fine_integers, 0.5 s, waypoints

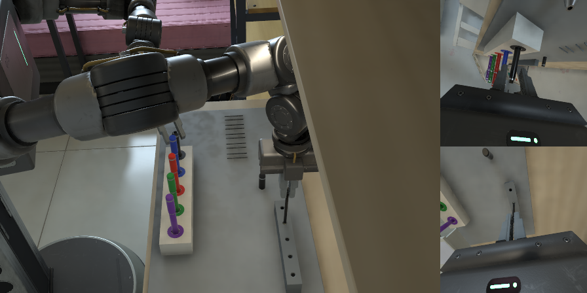R 619 -392 1048, 0 0 -100, 98 -21 0, 5. L 438 -131 1002, 20 -85 -49, 97 23 0, 26. Base. Camera 382 -942 1742, 14 70 -70, 97 -24 -4
61860,-39241,104756,-24414,-19712,-19,472,43779,-13057,100234,13644,17120,-7917,2633,0,0,0

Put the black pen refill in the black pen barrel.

59726,-36232,107255,-22911,-21522,-9,45,43752,-13057,100233,13643,17116,-7916,2633,4,3,0
